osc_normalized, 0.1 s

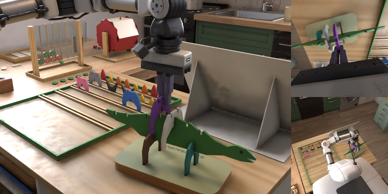R 569 -426 185, -1 0 -100, -10 99 0, 5. Base. Camera -56 -838 487, 74 56 -37, 60 -80 0

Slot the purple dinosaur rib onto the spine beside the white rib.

[0.002, 0.001, -0.013, 0.000, 0.000, 0.000, 1.00, 0.000, 0.000, 0.000]
